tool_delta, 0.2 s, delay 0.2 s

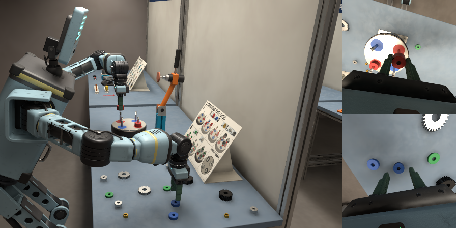R 58 665 1007, 0 100 0, -27 0 96, 54. L -240 485 1502, 0 100 0, -27 0 96, 35. Base. Camera 719, 2 32 95, 100 -6 0

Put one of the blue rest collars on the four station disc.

R500499506500500500503 L500500509500500500466 B500500500
